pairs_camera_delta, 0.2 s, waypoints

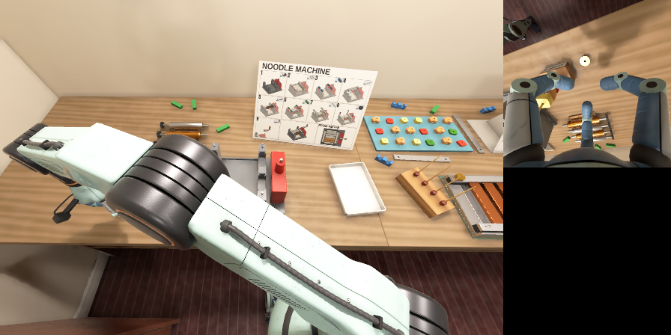R -393 101 605, 1 54 84, -67 -62 41, 42, tips 0 -29 133, 25 15 132, -25 15 133. Base. Head 0 57. Camera 696, 0 -54 -84

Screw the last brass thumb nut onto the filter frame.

position x=+1 y=+28 z=+38 rotation rx=+0.0 ry=-1.0 rz=-1.5 grip=-1 thumb thumb_x=+0 thumb_y=+0 thumb_z=+0 index index_x=+0 index_y=+0 index_z=+0 middle middle_x=+0 middle_y=+0 middle_z=+0 | base forward=+0 left=+0 turn_left=+0.0
